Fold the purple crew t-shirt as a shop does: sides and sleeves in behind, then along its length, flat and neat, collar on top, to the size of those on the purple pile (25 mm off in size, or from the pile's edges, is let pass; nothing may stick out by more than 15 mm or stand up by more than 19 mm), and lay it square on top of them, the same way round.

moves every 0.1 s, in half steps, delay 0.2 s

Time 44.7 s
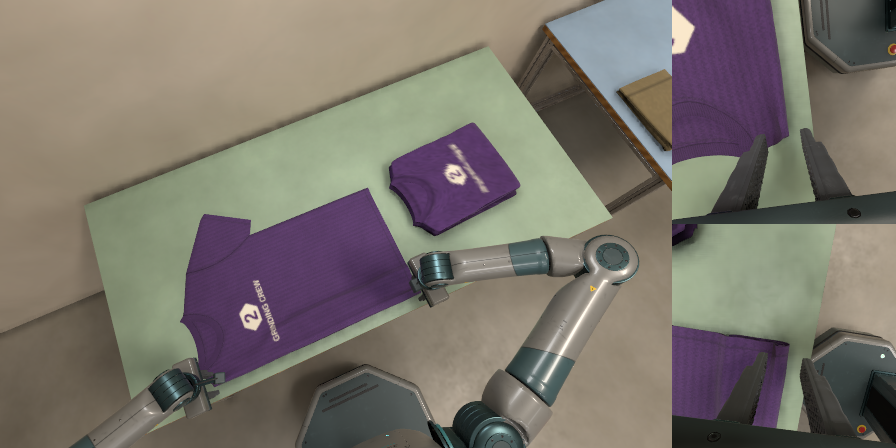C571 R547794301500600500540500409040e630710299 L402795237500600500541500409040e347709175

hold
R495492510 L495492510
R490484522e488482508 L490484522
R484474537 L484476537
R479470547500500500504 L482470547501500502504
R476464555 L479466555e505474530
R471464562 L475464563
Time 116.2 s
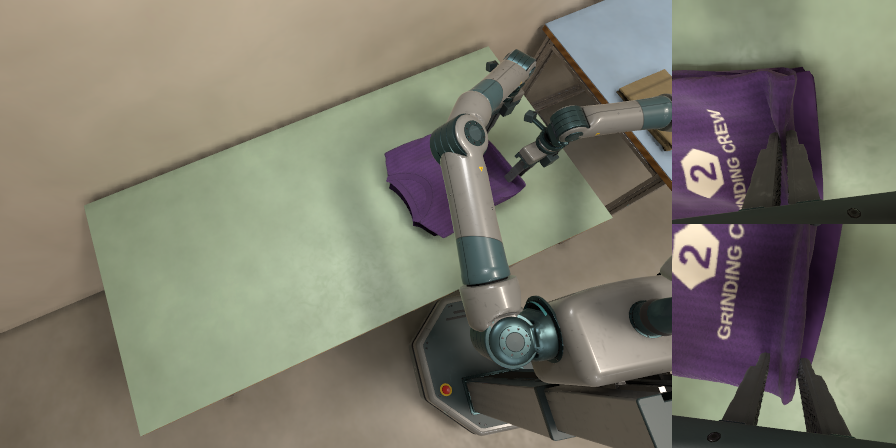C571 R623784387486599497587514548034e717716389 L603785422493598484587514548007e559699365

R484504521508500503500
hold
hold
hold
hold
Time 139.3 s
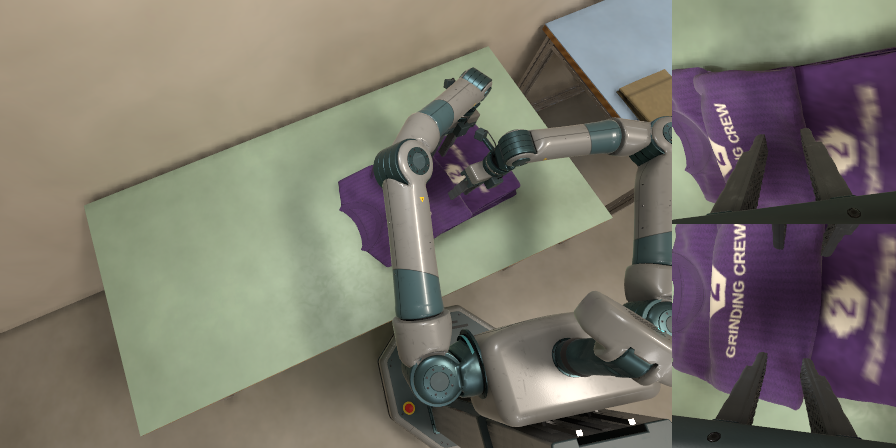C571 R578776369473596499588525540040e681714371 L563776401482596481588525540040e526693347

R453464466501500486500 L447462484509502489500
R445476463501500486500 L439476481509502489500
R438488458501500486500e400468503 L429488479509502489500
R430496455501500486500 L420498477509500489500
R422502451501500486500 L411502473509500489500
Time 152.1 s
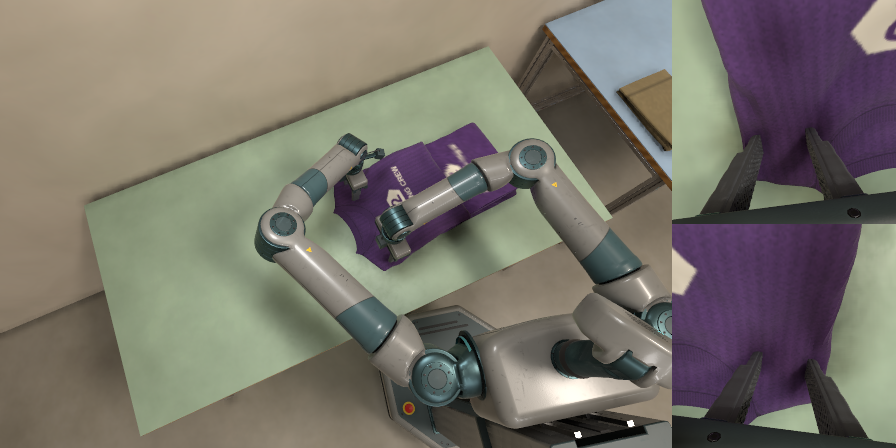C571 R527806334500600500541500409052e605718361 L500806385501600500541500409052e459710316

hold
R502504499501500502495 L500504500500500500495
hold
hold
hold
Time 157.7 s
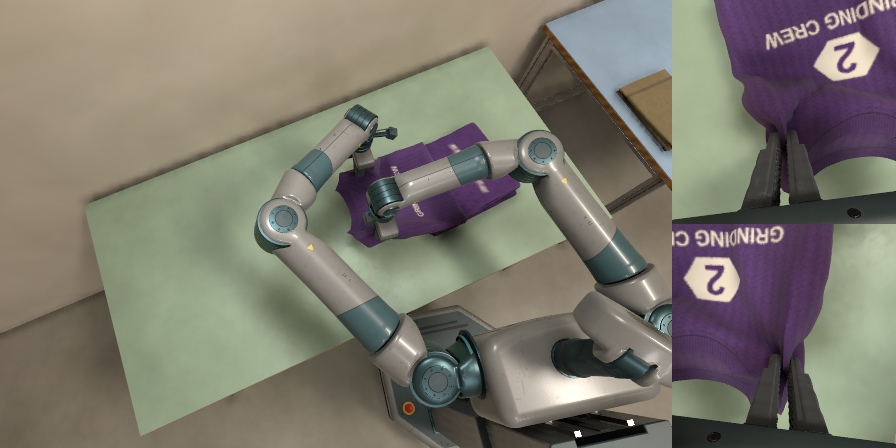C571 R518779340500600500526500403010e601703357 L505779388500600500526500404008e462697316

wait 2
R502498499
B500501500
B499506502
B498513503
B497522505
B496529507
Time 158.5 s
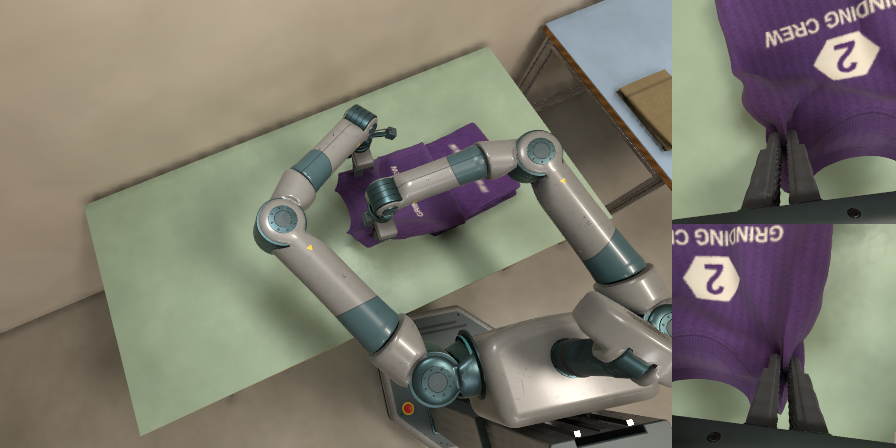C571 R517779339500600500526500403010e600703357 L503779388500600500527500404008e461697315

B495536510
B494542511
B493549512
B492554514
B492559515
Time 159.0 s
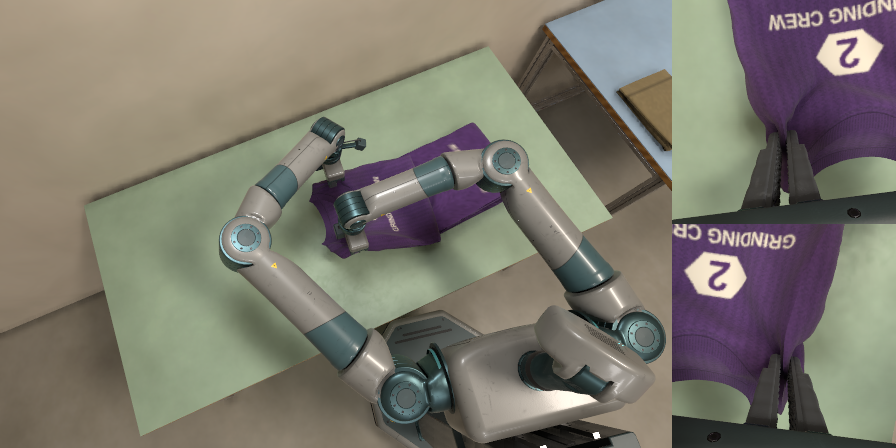C571 R496779330500600500529500404010e581703351 L482779379500600500530500404008e444697306

B491562516
B491566517
B490568518
B490570518
B489570518
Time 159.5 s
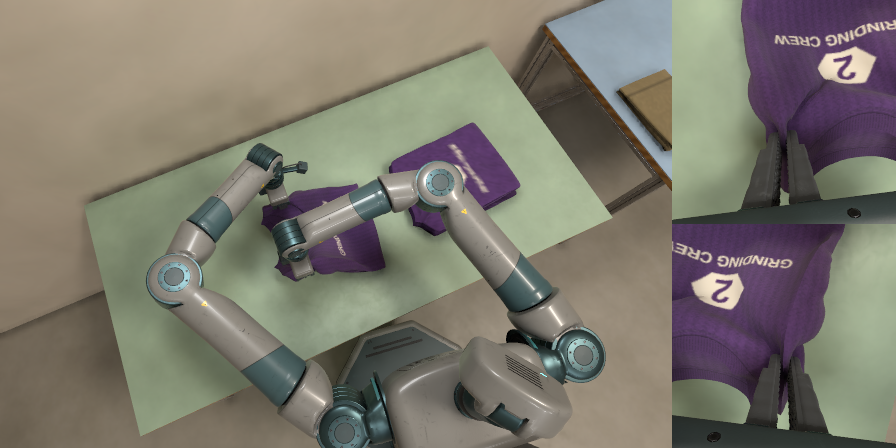C571 R465779315500600500534500406010e546703340 L448779363500600500534500406008e411697287

B490570518
B490568518
B490566517
B491564516
B492560516
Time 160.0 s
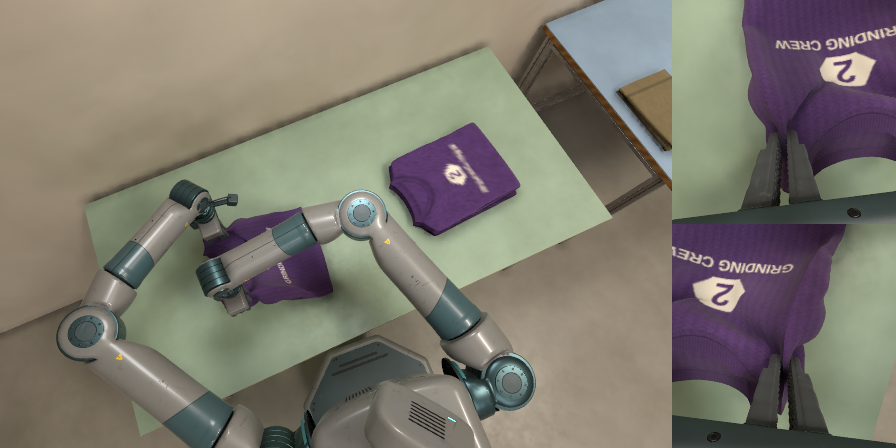C571 R422779292500600500540500408010e505703324 L401779338500600500541500409008e374697262

B492555515
B492550513
B493545511
B495538510
B496531508
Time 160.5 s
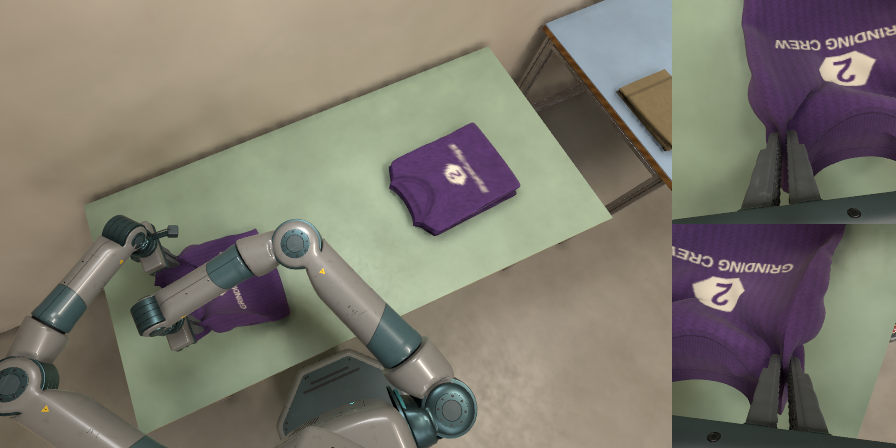C571 R392779272500600500545500411010e472703308 L369779317501600500545500411008e344697239

B497524506
B498516504
B499508502
hold
hold
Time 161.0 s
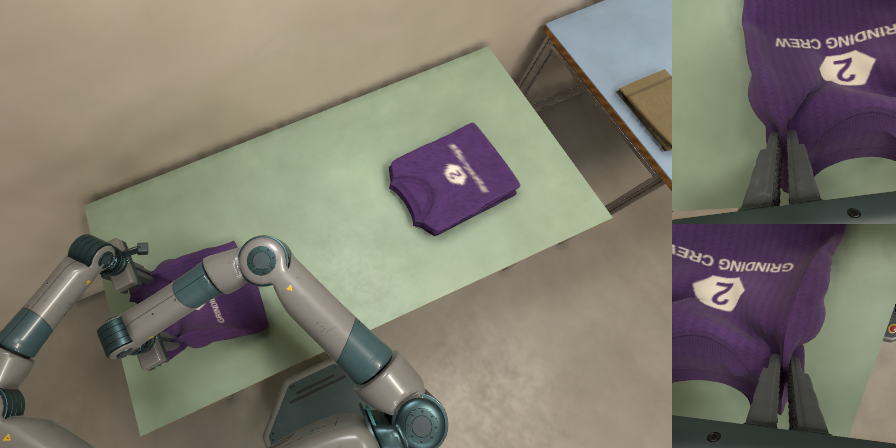C571 R378779263500600500547500412010e456703300 L354779307501600500548500412008e330697228

hold
hold
R500498497 L500498497
hold
hold
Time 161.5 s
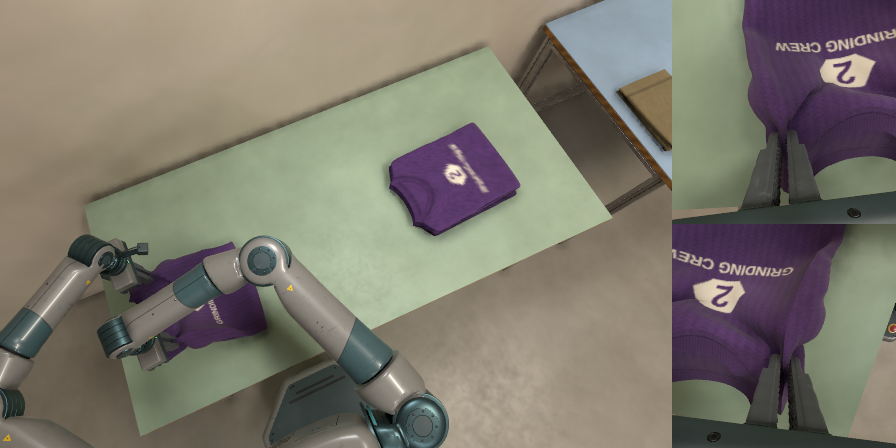C571 R378779263500600500547500412010e455703299 L354779307500600500548500412008e330697227

hold
hold
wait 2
R503494500 L502494499
R504486499e500492500 L502484499e501490504
R504472499e500478500 L503472500e501478504
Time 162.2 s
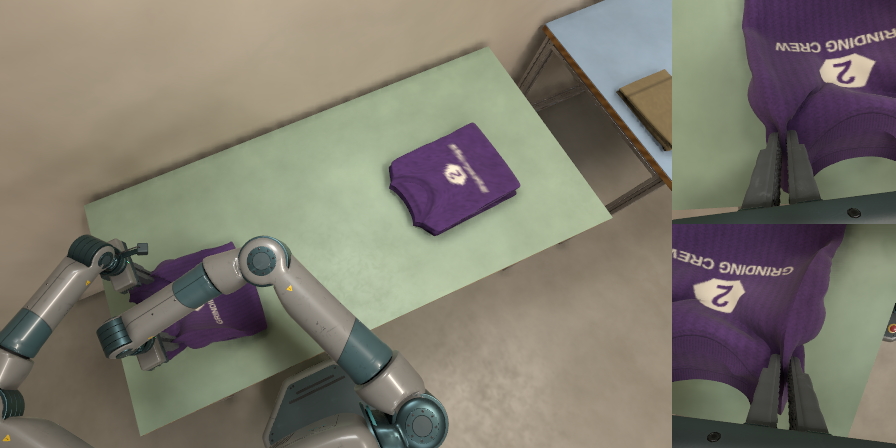C571 R378779263500600500547500412010e455703299 L355779307500600500548500412008e330697227

R503458497e497464500 L504458499e501464504
R503446497e497452500 L504446499e501452504
R502434499e499442498 L503434497e501442504
R502424499e499434498 L502422499e503436503
R502422499e499434498 L502422499e503436503
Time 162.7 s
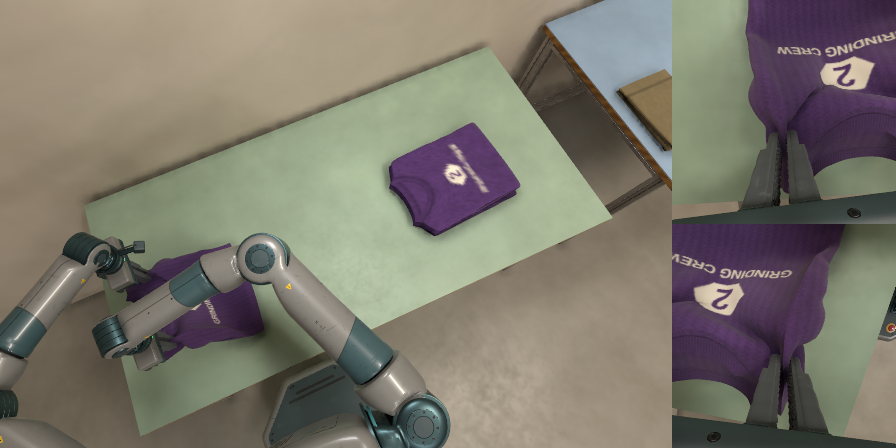C571 R378775263500600500547500412010e455697299 L355775308500600500548500412008e330692227

R504428499e499438498 L502426499e503438503
R504436499e499444498 L503436497e501444504
R503440500e499446498 L504440499e502446506
R503442500e499448498 L504442499e502448506
R502442499e499450498 L503442500e502450506
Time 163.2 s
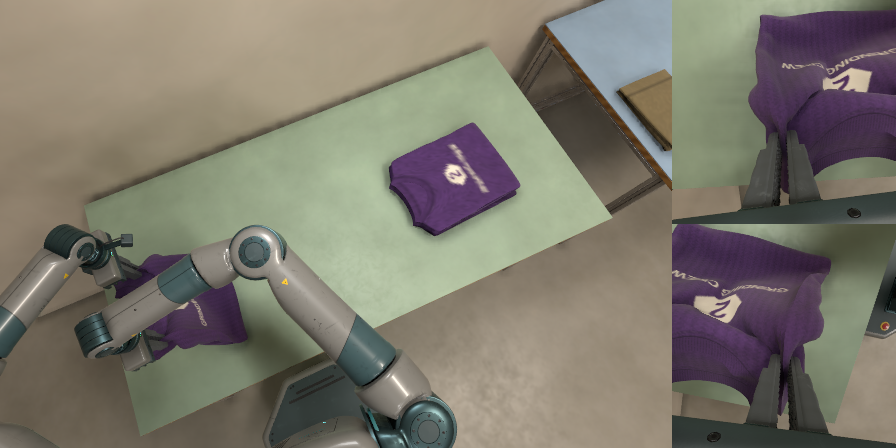C571 R378760263500600500547500412010e455685299 L354760307500600500548500412008e330679227

R503444497e499450498 L502444499e501450504
R503444497e497450500 L503444497e501450504
R504442499e497448500 L503442497e501448504
R504440499e497446500 L504440499e501446504
R504440499e497444500 L503438500e502444506
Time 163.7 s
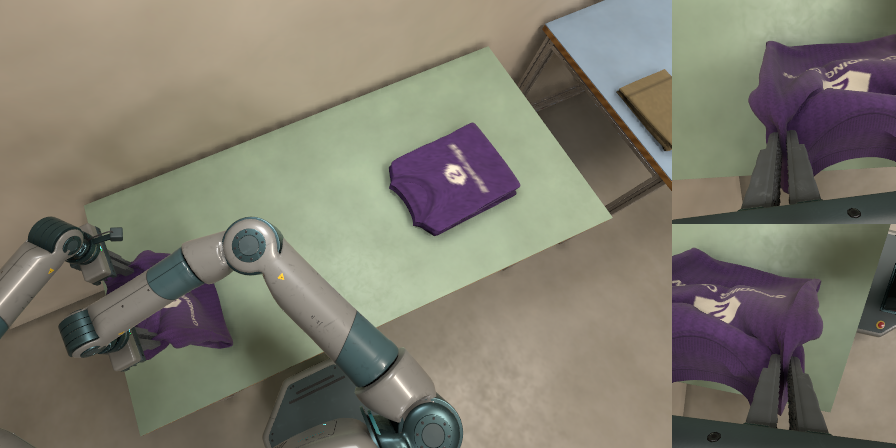C571 R378750263500600500547500412010e455674299 L354750308500600500548500412008e330669227

R503436497e499442498 L503436500e502442506
R503438497e499444498 L503438497e501444504
R503438497e499446498 L503438497e501446504
R502440499e499446498 L503440497e501446504
R503440500e499446498 L504438499e502446506
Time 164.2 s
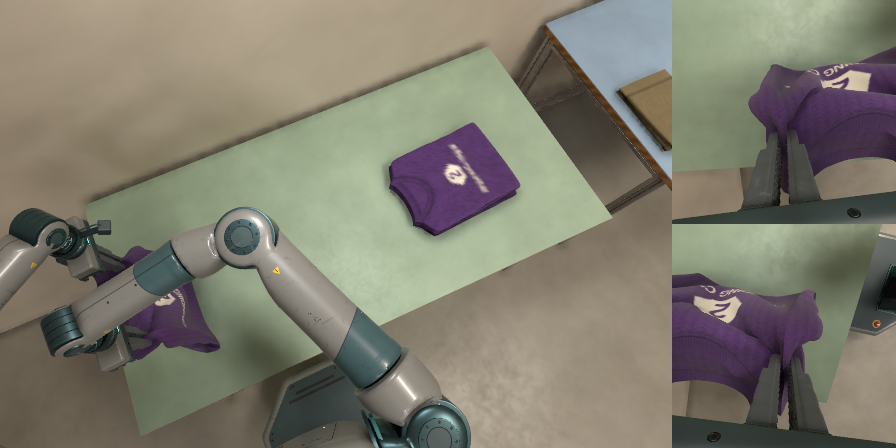C571 R378738263500600500547500412010e455663299 L354739308500600500548500412008e330657227

R503442500e497448500 L503442500e502448506
R504448499e497450500 L504446499e502450506
R504456499e497458500 L503456497e501456507
R503470497e497470500 L503470497e501472507
R503482497 Le501482504
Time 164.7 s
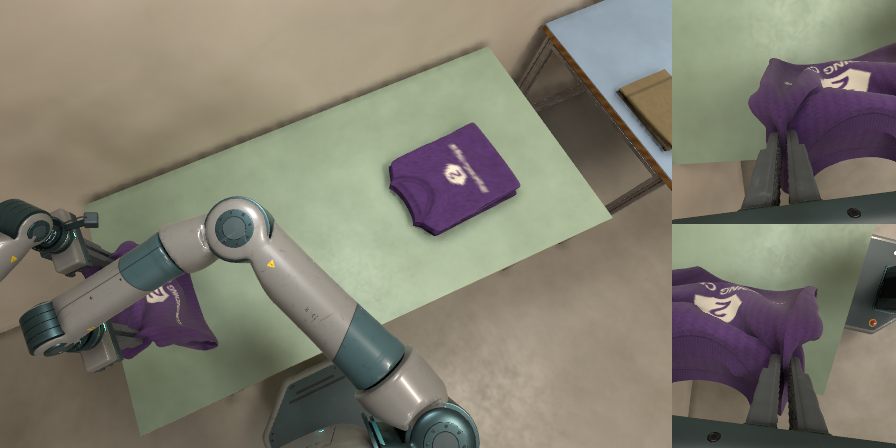C571 R378727263500600500547500412010e455652299 L354728308500600500548500412008e330646227

hold
hold
hold
hold
hold
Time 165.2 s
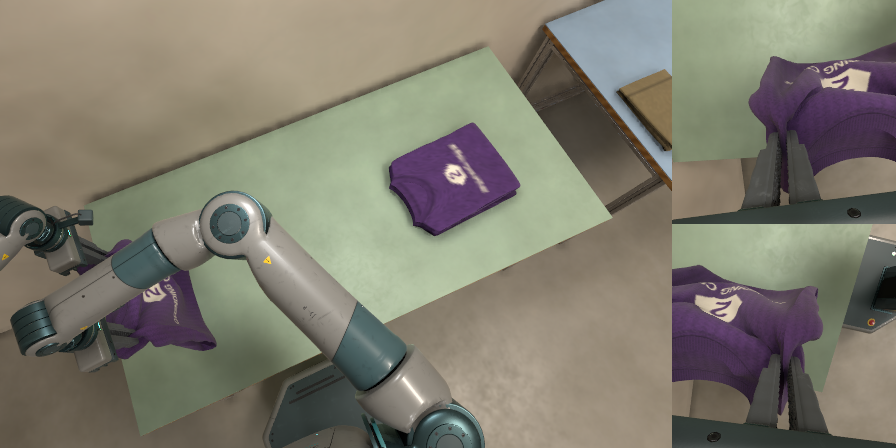C571 R378724263500600500547500412010e455648299 L354724307500600500548500412008e330642227

hold
hold
hold
R526496509 L526496512
R549496521500502500500 L551494522500502500500
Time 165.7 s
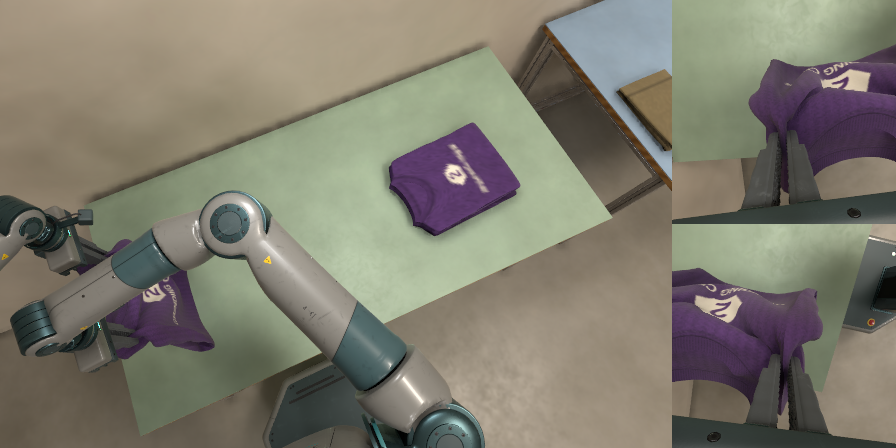C571 R378724263500600500547500412010e455647299 L355724307500600500548500412008e330642227

R571498531 L575496536
R583498539500504500500 L589496543500504500500
R590500541 L594498546
R592500543499504498500 L597498546501504502500
R594502543499504498500 L600500546503504500500
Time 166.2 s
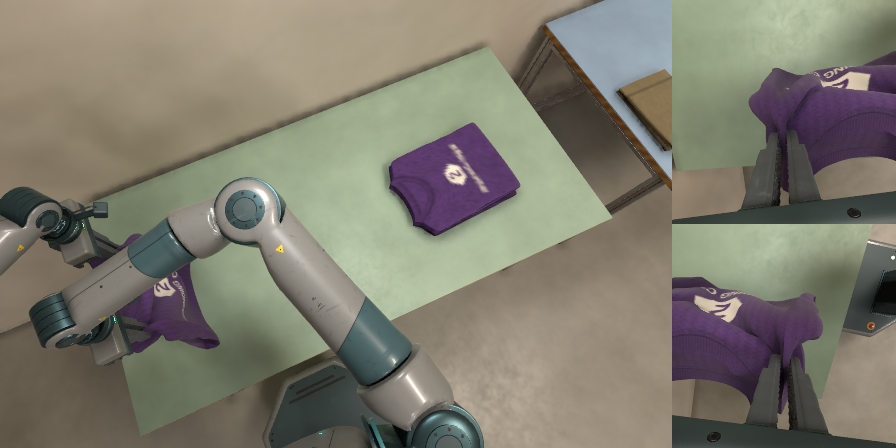C571 R385724266499600500546500411010e462646305 L361724311500600500547500412008e334641234

R596502545 L604500548
R600504546500504500500 L608502550502504499500e568506576
R604504548502504499500 L609504551e575506578
R608504550 L612504554500504500500e580504576
R608506550500504497500 L614506553500504500500
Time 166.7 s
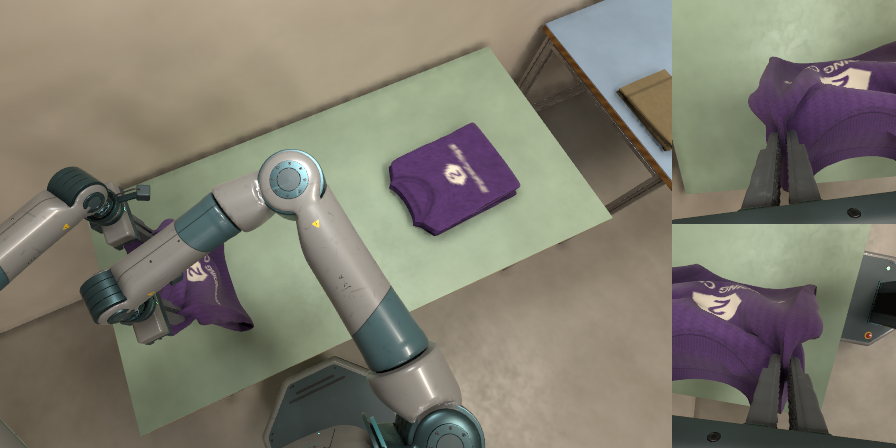C571 R404725276499600500544500410010e478646316 L381725321500600500545500410008e344641246

R608506550499504498500 L612506554502504499500
R608508550 L612508552502504499500
R608510550 L612508552
R605512550502502499500e614508529 L611510550
R604512548e612508523 L608510550503502500500
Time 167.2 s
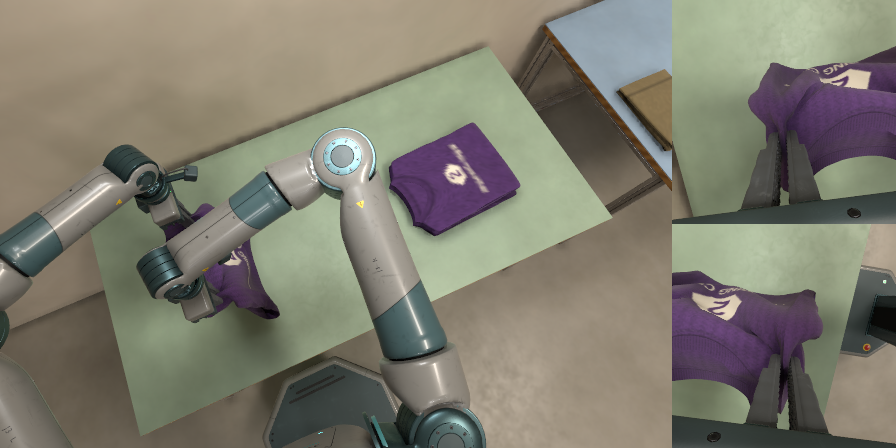C571 R424726286499600500542500409010e498646325 L402726332500600500542500409008e359642260

R603512546e609508517 L604512548
R606514547e617512514 L605514550
R607516548e621516510 L608516550
R610520548e625518504 L609518551
R610524548 L611522550
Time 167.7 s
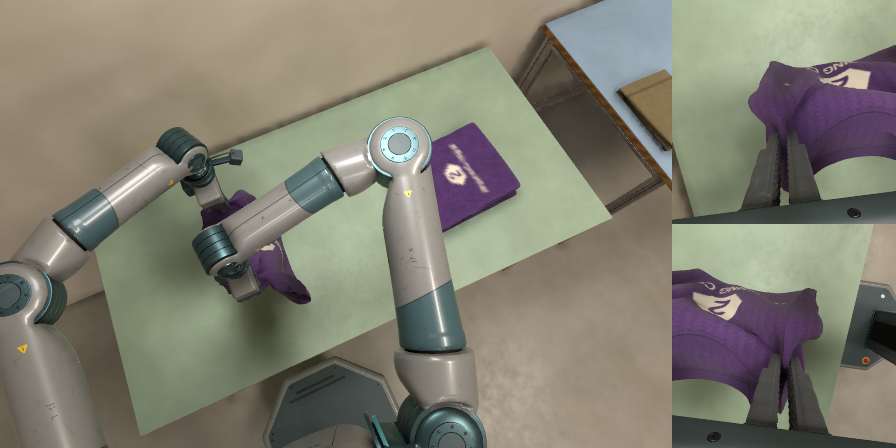C571 R444729296499600500541501409010e520648330 L423729342500600500541500409008e377646271

R606528547 L606528547
R599532542 L597530543
R584536536 L584534536
R567540529 L567538529
R542544519 L542544519
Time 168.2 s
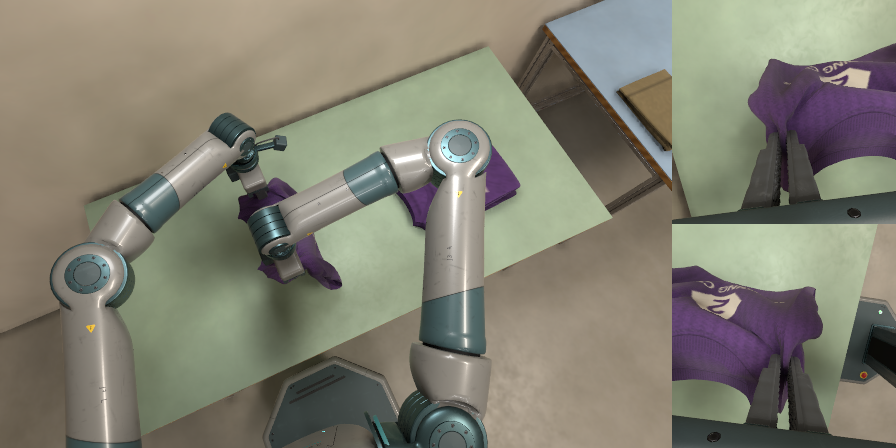C571 R465734306499600500541500409010e545652330 L444734353500600500541500409008e400653280

R519550507500500500500 L518550506501500502500
R486562493498500504500e497538505 L486562493498500504500
R459576480497500508500 L459576480497500508500
R432590469495500512500 L432590466495500512500
R415600459493500516500 L414600458493500516500
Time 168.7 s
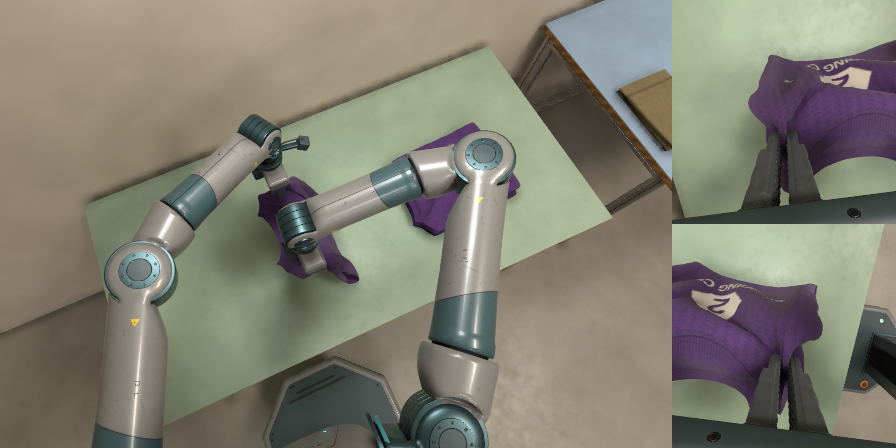C571 R473744310499600500541500409010e554658329 L452743357500600500541500409008e412661282

R403602454493500519500 L403602454493500519500
R399600452491500521500e436588505 L402600452493500519500
R403592454491500521500 L404596453491500518500
R409582454491500521500 L410592456493500516500
R412572459493502522500 L417584458495500515500
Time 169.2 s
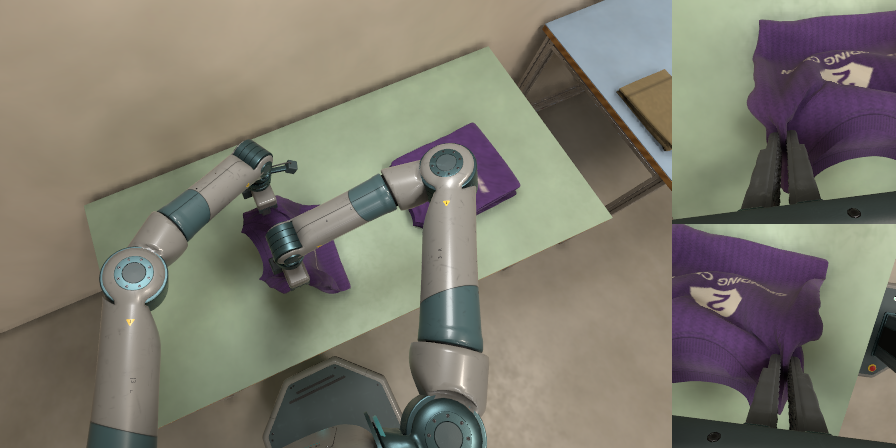C571 R460760304491599495541500409010e543673330 L439760351491600496541500409008e404669281

R417566461493502522500 L418582459495500515500
R421560462493500519500 L422576461493500514500e489542493
R422556464493500519500 L425574461495500512500e490544495
R425552464493500519500 L428568464495500512500e491542492
R425550464493500519500 L429564463496500511500
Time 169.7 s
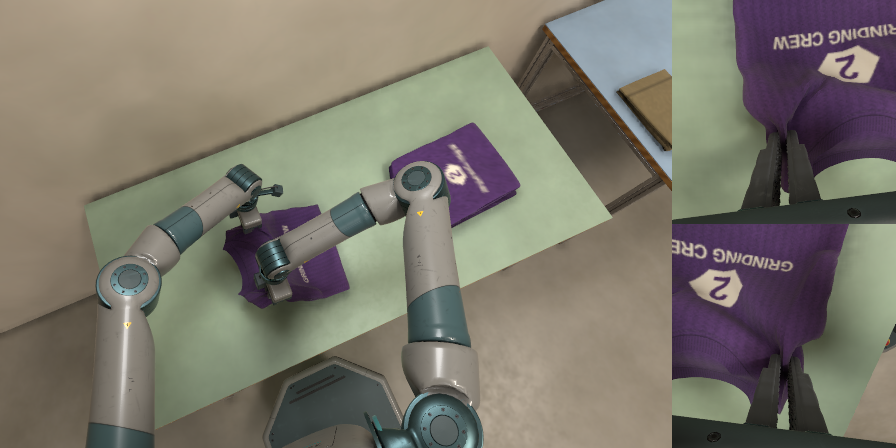C571 R441777296477597489540500409010e533688329 L421779343479597491541500409008e398678280

R429546466494500518500 L432560466496500511500
R432540466493500516500 L435556466496500511500
R434536469495500515500e467548483 L437554467496500511500
R438534471495500515500e470544483 L440550470496500511500e490550488
R441530471495500515500e473542484 L444546471495500510500e490554485
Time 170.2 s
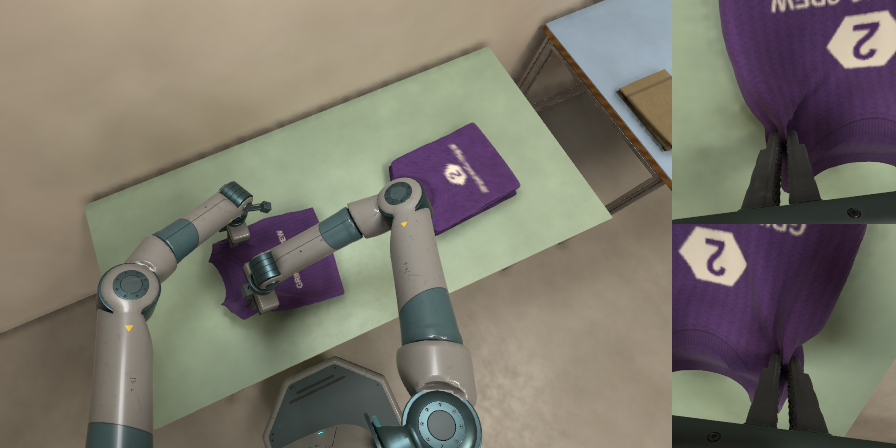C571 R429787290467593485541500409010e527699326 L409791337473596488541500409008e394685278

R450528475496500514500e477538483 L451542473497500508500e491552487
R462518480496500511500 L463528481
L478516487
hold
L498500494498500501500
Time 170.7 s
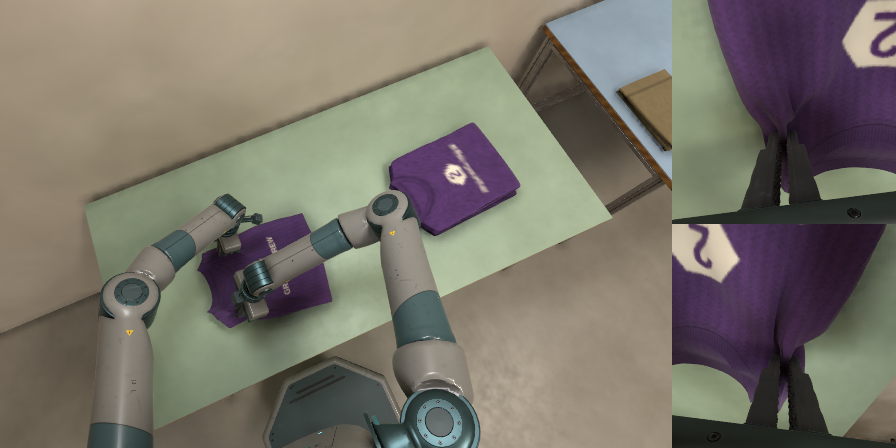C571 R417794285458589481541500409010e521707323 L397801332467593485541500409008e391692275

hold
L500498497
hold
hold
hold
